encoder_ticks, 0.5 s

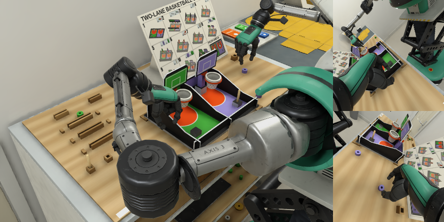R joints 68 66 -62 80 115 -80 -71, 490 -335 70, -7 1 -100, 17 99 0, 25, tips 15 19 125, 15 75 126, 6 43 74, -10 40 66, -21 39 59. L joints 88 75 -82 110 128 -80 -72, 374 228 132, -9 -5 -99, 23 97 -7, 13, tips 15 -27 124, 15 -67 125, 6 -43 74, -10 -40 66, -21 -39 59. Torso joints 259. Base. Camera -109 700 707, 57 -54 -62, -69 -72 0
2820,2799,1341,2957,3353,1133,1242,25,15,19,125,15,75,126,6,43,74,-10,40,66,-21,39,59,3047,2906,1110,3299,3505,1140,1233,13,15,-27,124,15,-67,125,6,-43,74,-10,-40,66,-21,-39,59,259,0,0,2048

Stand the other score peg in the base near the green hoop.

2820,2799,1342,2957,3353,1133,1242,25,15,19,125,15,75,126,6,43,74,-10,41,65,-21,39,59,3023,2915,1136,3092,3516,1051,1128,12,15,-28,124,15,-66,125,6,-43,74,-10,-40,65,-21,-39,59,259,0,0,2048
